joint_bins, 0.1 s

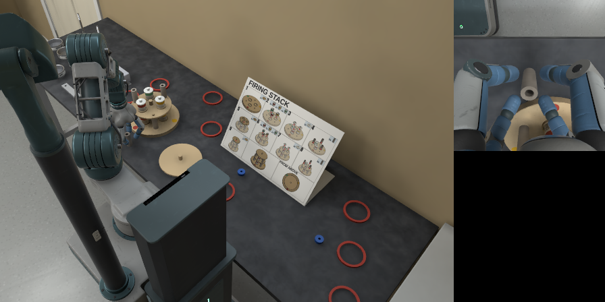R joints 4 37 32 120 0 29 5, 479 -233 815, 0 0 -100, 70 -71 0, 46, tips 0 -33 157, 33 0 158, 0 33 157, -32 0 157. Torso joints 594. Base. Camera -548 265 1907, 47 -48 -74, -72 -70 0

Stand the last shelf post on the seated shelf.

128 128 129 128 128 128 128 73 128 128 128 128 128 128 128 128 128 128 128 128 128 128 128 128
